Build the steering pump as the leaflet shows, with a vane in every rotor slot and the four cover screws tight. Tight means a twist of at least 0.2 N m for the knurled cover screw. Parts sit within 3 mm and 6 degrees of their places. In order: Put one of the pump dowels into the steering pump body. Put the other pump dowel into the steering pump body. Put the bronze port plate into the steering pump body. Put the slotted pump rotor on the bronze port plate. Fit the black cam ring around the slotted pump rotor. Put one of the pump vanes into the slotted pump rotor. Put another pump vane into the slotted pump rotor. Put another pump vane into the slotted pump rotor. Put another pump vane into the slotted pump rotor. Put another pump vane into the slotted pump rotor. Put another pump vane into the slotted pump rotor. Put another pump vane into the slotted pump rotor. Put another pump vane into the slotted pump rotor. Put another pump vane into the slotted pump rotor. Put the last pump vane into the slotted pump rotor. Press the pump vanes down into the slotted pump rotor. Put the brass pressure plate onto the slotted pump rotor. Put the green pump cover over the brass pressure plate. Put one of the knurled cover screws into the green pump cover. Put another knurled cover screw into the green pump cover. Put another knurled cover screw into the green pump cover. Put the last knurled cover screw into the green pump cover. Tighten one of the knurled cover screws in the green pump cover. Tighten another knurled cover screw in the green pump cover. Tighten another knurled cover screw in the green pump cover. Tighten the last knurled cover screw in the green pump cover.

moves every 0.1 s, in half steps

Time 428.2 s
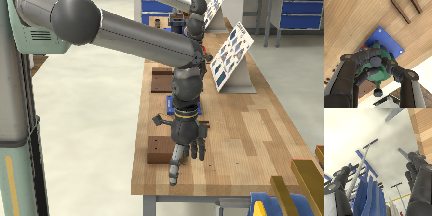C524 R519653501501600503543497590122t500429644i523569647m500569647r477569647e459549469 L536663696500600500419500441021t500516643i523496642m500477647r477496641e474569727

L501504507500586500500t500487495i500495502m500516496r500495502
L503502506500606500500t500489496i500495502m500515496r500495502e507486496
L503502506499608499500t500490497m500516496
L503502506499610499500t500490496i500497501r500497501
L501504504500612500500m500515496
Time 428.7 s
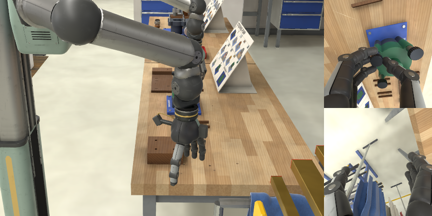C524 R519653502501600503543497590122t500429644i523569647m500569647r477569647e459549470 L536663697501600500406501534022t500517644i523490644m500478647r477491644e475566728

L503504503500610500500m500514496e512484492
L503502503500610500500
L501502501500610500500t500488496
L503502500500610500500t500487495i500501500m500515496r500501500
L501502499500610500500e515482489
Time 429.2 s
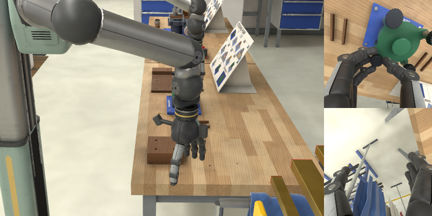C524 R519653502501600503543497590122t500429644i523569647m500569647r477569647e459549470 L537663697500600500481500598022t500517644i523490644m500478647r477490644e476562727

L501504499500610500500
L500502497500612500500
L500502497500612500500
L499502496500610500500t500488496
L497502497500610500500e512484489
